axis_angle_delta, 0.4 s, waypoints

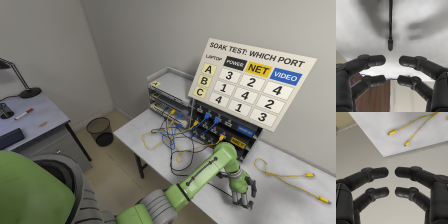R 506 -430 1100, 50 -35 -79, 57 82 0, 8, tips 18 -12 131, 18 12 131, -18 12 130, -18 -13 131. L 447 -179 858, -12 -60 -79, 98 -20 0, 19, tips 18 17 131, 18 -17 130, -18 -18 130, -18 17 131. Base. Head 25 41. Camera 109 34 1537, 68 32 -66, 42 -91 0

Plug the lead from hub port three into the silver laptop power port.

right position: 0.0 0.0 0.0; rotation: -0.94 0.34 -0.02 0.1; gripper: 0.9; thumb: 0.0 0.0 0.0; index: 0.0 0.0 0.0; middle: 0.0 0.0 0.0; ring: 0.0 0.0 0.0
left position: -0.9 -2.1 -4.7; rotation: -0.98 0.19 0.02 14.4; gripper: 1.9; index: 0.0 0.0 0.0; middle: 0.0 0.0 0.0; ring: 0.0 0.0 -0.1
base: 0.0 0.0 0.0
head: -0.1 0.0
